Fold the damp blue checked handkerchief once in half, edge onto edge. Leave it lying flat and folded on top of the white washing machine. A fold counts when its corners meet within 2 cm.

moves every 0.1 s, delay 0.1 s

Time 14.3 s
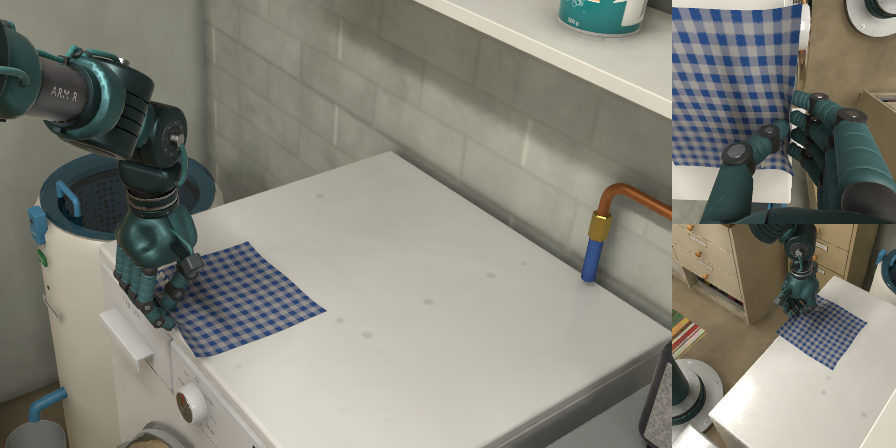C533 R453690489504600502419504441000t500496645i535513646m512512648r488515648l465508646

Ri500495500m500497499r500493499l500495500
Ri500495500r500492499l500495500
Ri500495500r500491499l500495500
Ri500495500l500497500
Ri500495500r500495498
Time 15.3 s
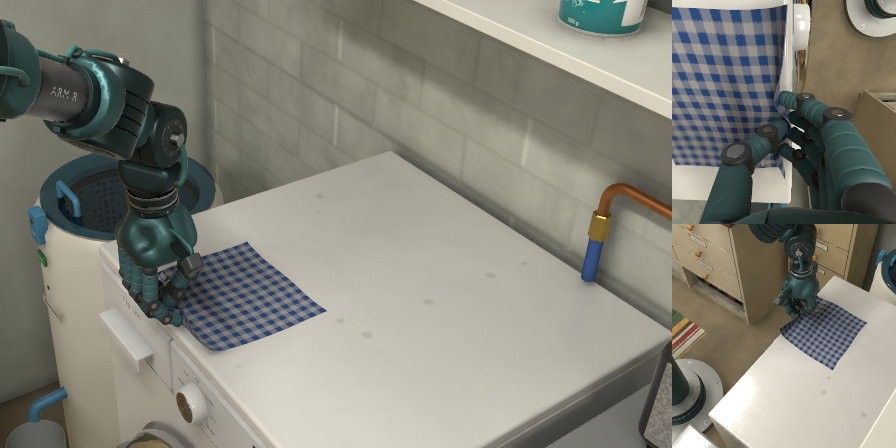C533 R453690489504600502419504441000t500494646i535502646m512512648r488510649l465499646

Rm500492497l500498499
hold
hold
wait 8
R502494501502499498500
R504487502504499496500
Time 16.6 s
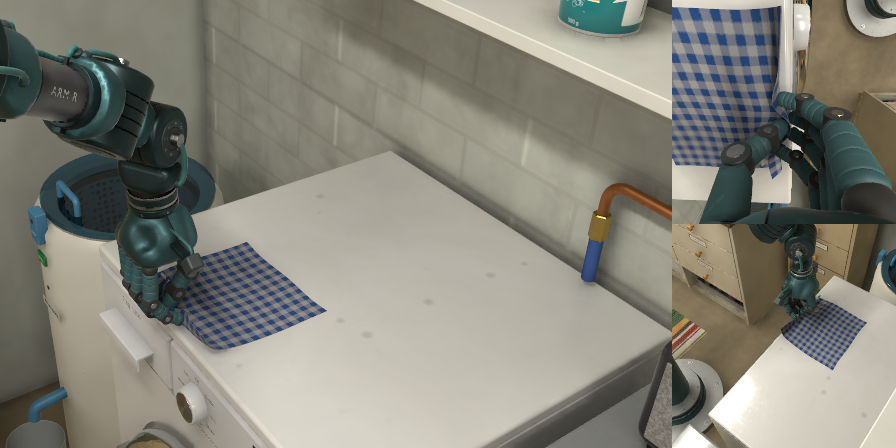C533 R453690489504600503419505441000t500495645i535501645m512512648r488510649l465495644

R508477506504499495500
R514472510
R521470515
R527474519499501501500
R531483522498500503500
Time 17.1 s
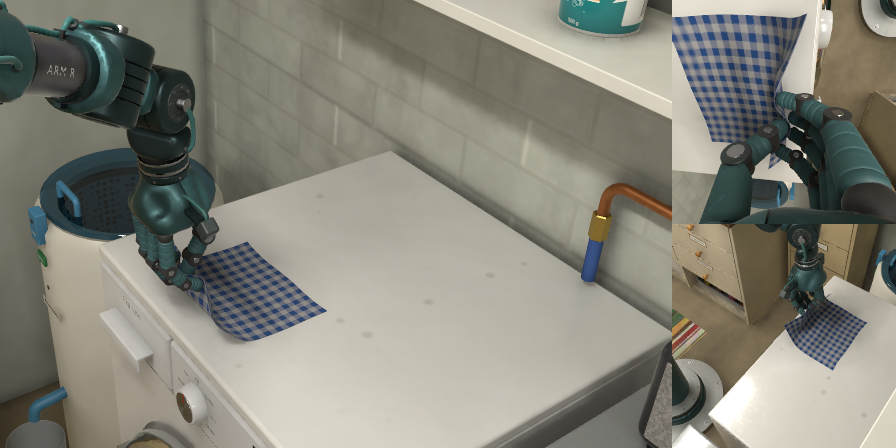C533 R460677494509599507420511441000t500495645i535501645m512512648r488510649l465495644

R533493524497500504500
R532505523496500504500
R529514522497500504500
R525520517498500504500
R519522513498500503500
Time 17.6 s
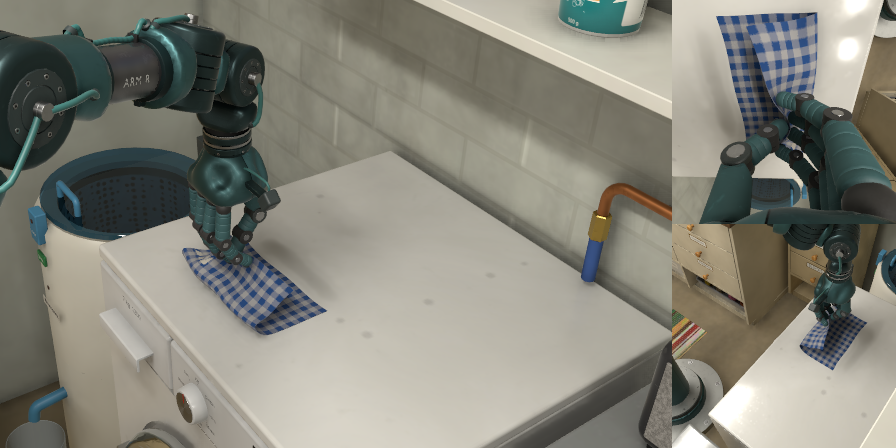C533 R476679505501600501420502441000t500495645i535501645m512512648r488510649l465495644

R513522509
R509520507
R505512504
R502506501
hold
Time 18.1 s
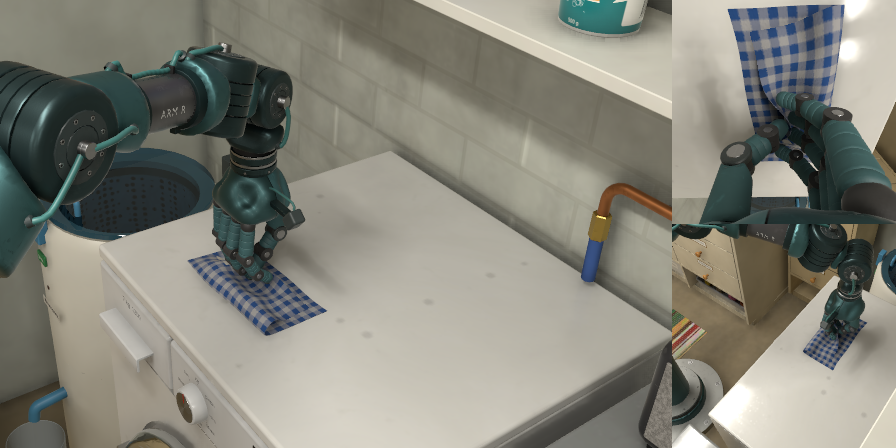C533 R480686508500600500420500441000t500495645i535501645m512512648r488510649l465495644

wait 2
R500501501t500510495i500503501m500495498r500493497l500504501
R501503502t500493498i500515502m500506499r500505498l500513502
R503504504t500479499i500523502m500516499r500514498l500532502
R506505505t500474499i500526501r500519498l500535501
R511504507501501500500t500477500m500515500r500516500
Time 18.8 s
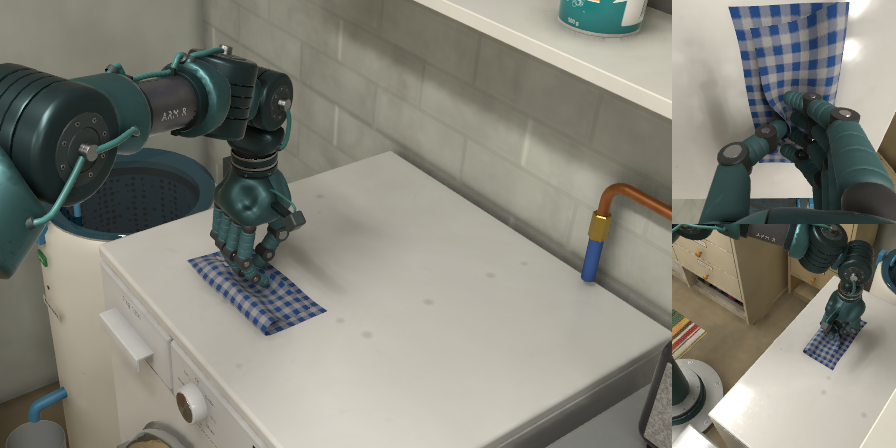C533 R481687509500600500420500441013t500487645i535516647m512520647r488517647l465514647

R515504510t500480500i500515500m500511500r500514500
R519501513502500498500l500506500
R520501515i500505500
R519500514502500498500
R515503511
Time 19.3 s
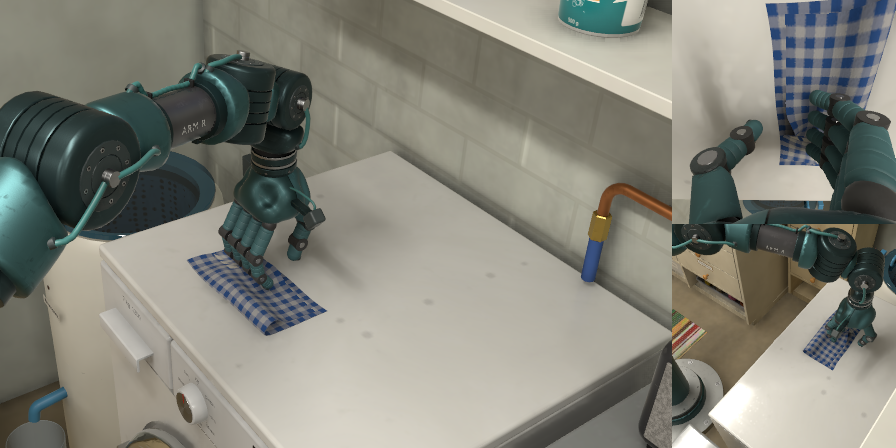C533 R488688514502600502419502441049t500466645i535534647m512534647r488534647l465534646

R510503507501500499500
R507505505500500499500
R504503503
hold
R500496500
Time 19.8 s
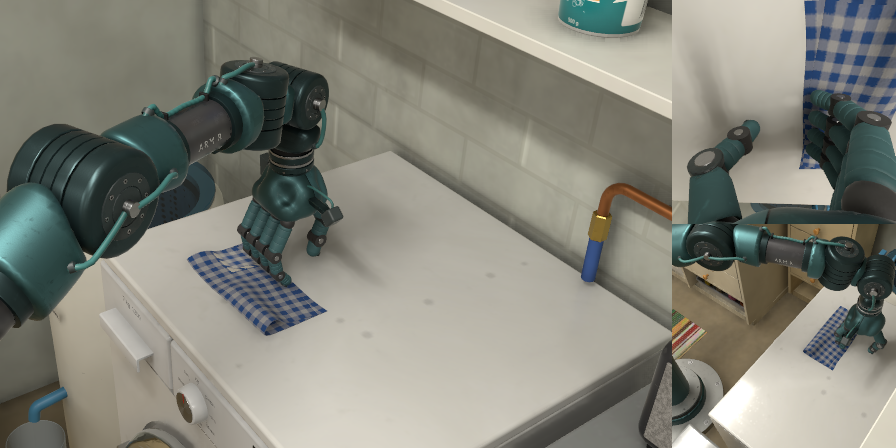C533 R493690518503600502419504441052t500464645i535534647m512534647r488534647l465534647

R499492500
R498484499
R497479496
R494476489
R491475481499500501500
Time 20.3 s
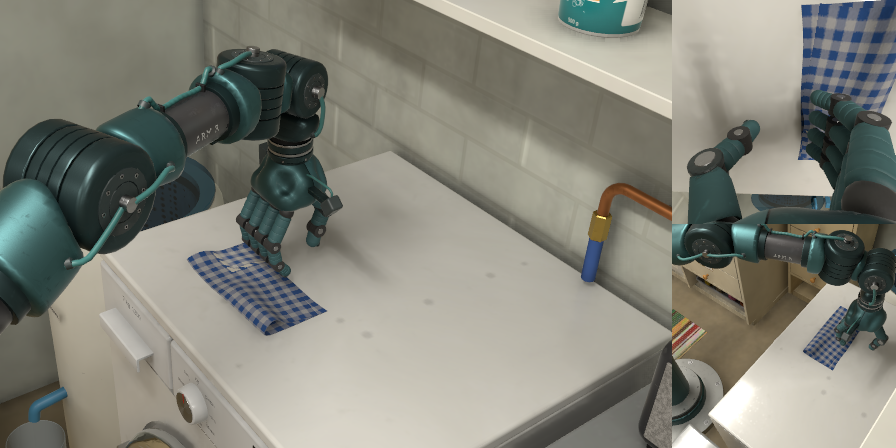C533 R492685518503600503419504441052t500464645i535534647m512534647r488534647l465534647

R488471473
R487469470499500502500
R486466468
R487468468499500502500
R488471472
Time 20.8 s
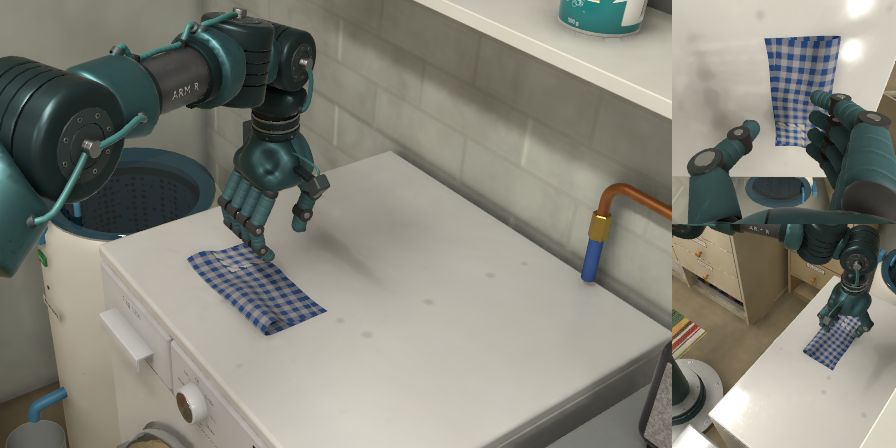C533 R486669504501600502419502441052t500464645i535534647m512534647r488534647l465534647

R491479478498500501500
R495488488
R498496496499500501500
hold
R500500500
